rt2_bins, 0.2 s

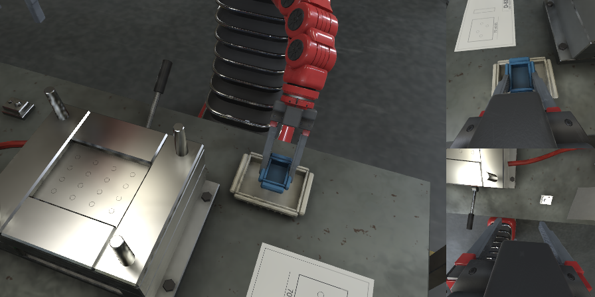R 662 -264 298, 0 0 -100, 0 -100 0, 80. L 676 233 56, 71 0 -71, 0 -100 0, 44. Camera 1066 252 670, -55 -18 -82, -33 94 1

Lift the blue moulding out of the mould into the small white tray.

0 128 128 128 128 128 128 0 128 128 122 128 128 128 134
